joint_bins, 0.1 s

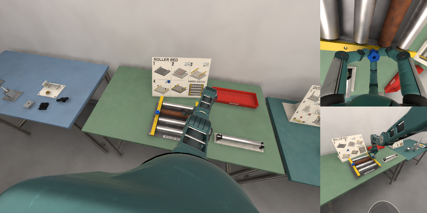R joints 5 45 37 1 -110 2, 580 -41 85, 21 -2 -98, 97 -11 21, 25, tips 0 -20 150, 18 11 151, -18 10 151. Torso joints 828. Base. Camera 97 27 861, 52 21 -83, 37 -93 0

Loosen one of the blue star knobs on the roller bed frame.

127 128 128 109 135 83 17 128 128 128 128 128 128 128 128 128 128 128 128 128
